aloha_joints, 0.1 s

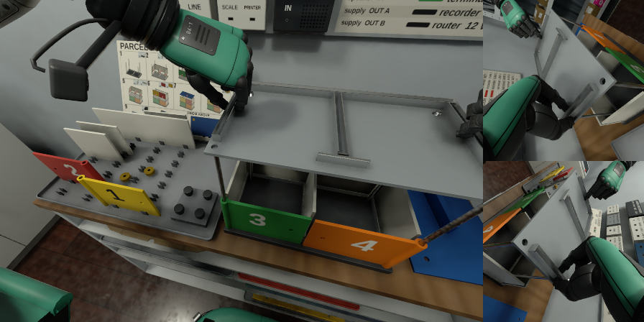R joints 69 85 -34 128 115 -67 -56, 417 -213 299, 49 1 -87, -1 100 1, 1, tips 17 34 124, 17 56 126, 6 45 63, -10 43 56, -22 42 51. L joints 101 71 -66 132 102 -64 -35, 415 120 300, 49 1 -87, -1 100 0, 1, tips 17 -34 124, 18 -56 126, 6 -45 63, -10 -43 56, -22 -42 51. Torso joints 229. Base. Head 15 40. Camera 143 23 478, 64 20 -74, 26 -96 -4
[1.757, 1.231, -1.153, 2.297, 1.787, -1.109, -0.604, 0.01, 0.017, -0.034, 0.124, 0.018, -0.056, 0.126, 0.006, -0.045, 0.063, -0.010, -0.043, 0.056, -0.022, -0.042, 0.051, 1.198, 1.480, -0.599, 2.231, 2.002, -1.168, -0.974, 0.01, 0.017, 0.034, 0.124, 0.017, 0.056, 0.126, 0.006, 0.045, 0.063, -0.010, 0.043, 0.056, -0.022, 0.042, 0.051, 0.229, 0.000, 0.000, 0.000, 0.269, 0.698]

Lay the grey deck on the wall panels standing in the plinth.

[1.748, 1.233, -1.158, 2.301, 1.776, -1.102, -0.605, 0.00, 0.020, -0.056, 0.115, 0.020, -0.032, 0.115, 0.006, -0.045, 0.063, -0.010, -0.043, 0.056, -0.022, -0.041, 0.051, 1.183, 1.492, -0.606, 2.235, 2.001, -1.149, -0.986, 0.00, 0.022, 0.056, 0.116, 0.021, 0.033, 0.116, 0.006, 0.045, 0.063, -0.010, 0.044, 0.055, -0.021, 0.042, 0.051, 0.229, 0.000, 0.000, 0.000, 0.268, 0.698]
